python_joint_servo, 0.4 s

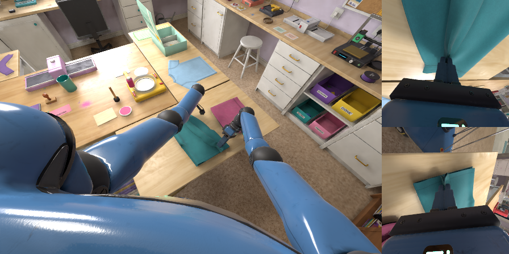R joints -12 41 32 29 -104 -46, 504 -21 34, -56 37 -74, -62 41 67, 4. L joints -4 47 29 -20 -87 70, 633 250 34, -15 36 -92, -86 41 30, 4. Torso joints 673. Base. Head 18 58. Camera 96 21 824, 50 16 -85, 31 -95 0
right.servo_j([-0.202, 0.718, 0.559, 0.509, -1.808, -0.801])
right.gripper.move(0.004)
left.servo_j([-0.078, 0.813, 0.510, -0.354, -1.513, 1.215])
left.gripper.move(0.004)
torso.move(0.673)
base.move(0.000, 0.000, 0.000)
head.move(0.315, 1.012)

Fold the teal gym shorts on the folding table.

right.servo_j([-0.199, 0.718, 0.569, 0.517, -1.829, -0.796])
right.gripper.move(0.044)
left.servo_j([-0.078, 0.805, 0.543, -0.352, -1.538, 1.206])
left.gripper.move(0.044)
